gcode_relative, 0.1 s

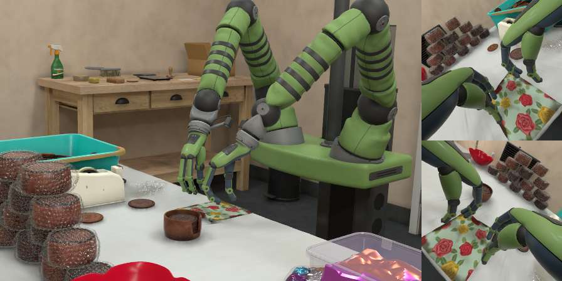R 639 60 55, -9 7 -99, 95 30 -7, 34, tips 15 17 147, 23 66 144, 6 66 143. L 639 177 56, -9 -7 -99, -96 29 7, 34, tips 15 -17 147, 23 -66 144, 6 -65 143. Camera 1652 1312 502, -63 -75 -19, -77 64 3

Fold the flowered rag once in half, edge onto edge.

T1 G91 G1 X-0.4 Y1.5 Z-3.9 A0.0 B0.0 C0.0 S30.9
T1 M100 (thumb) 0.2 3.2 0.7
T1 M100 (index) 0.1 -1.9 -0.2
T2 G91 G1 X-0.5 Y1.1 Z-3.9 A0.0 B0.0 C0.3 S30.5
T2 M100 (thumb) 0.0 -2.2 0.6
T2 M100 (index) 0.0 1.1 0.0
